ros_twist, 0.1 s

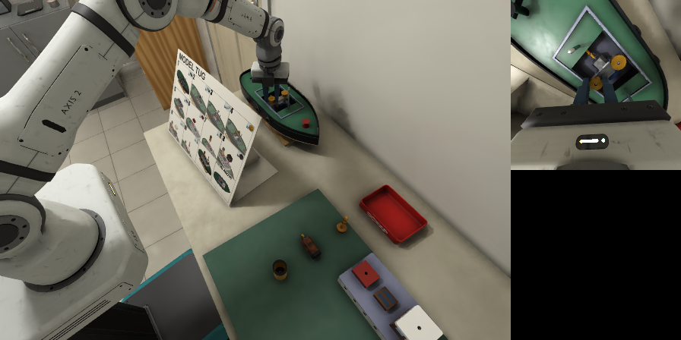R 721 164 104, 0 0 -100, 67 -75 0, 23. Base. Camera 307 -386 675, 28 50 -82, 79 -60 -10

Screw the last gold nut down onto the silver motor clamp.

twist: {linear: {x: 0.000, y: 0.000, z: 0.000}, angular: {x: -0.01, y: 0.02, z: -0.02}}
gripper: {position: 0.038}
cmd_vel: {linear: {x: 0.000, y: 0.000}, angular: {z: 0.00}}
